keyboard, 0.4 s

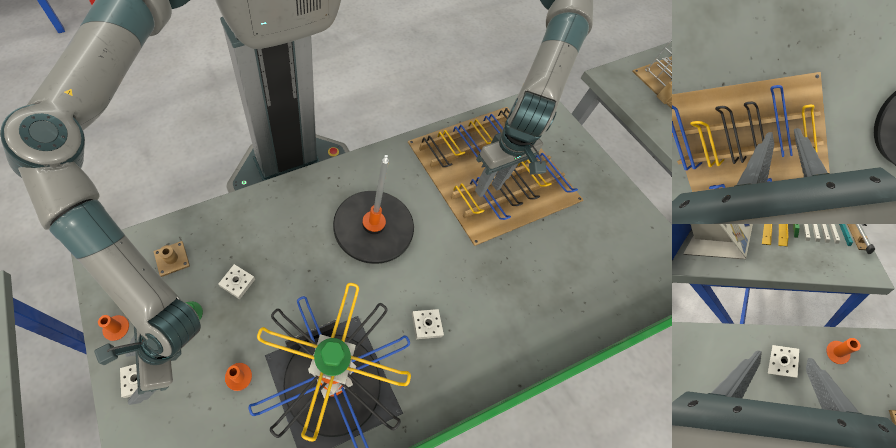R -390 898 142, -53 84 -15, -27 0 96, 82. L 388 892 587, 0 100 0, -92 0 -40, 38. Base. Camera 944, 1 88 47, 100 -1 0

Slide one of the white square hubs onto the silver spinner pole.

R> a8 f26 s1
